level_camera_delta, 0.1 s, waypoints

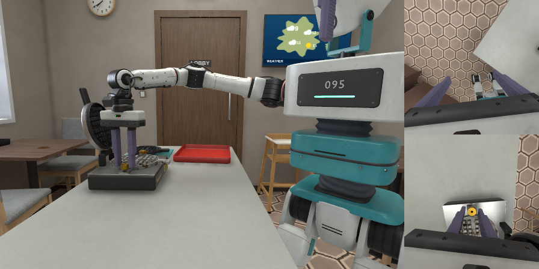R -244 200 689, 0 100 0, -97 0 24, 38. L 222 -97 282, 0 100 0, -67 0 74, 128. Base. Camera 290, 0 15 99, 100 -1 0

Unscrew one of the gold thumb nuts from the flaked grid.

R498500500500500500462 L501500501 B500500500
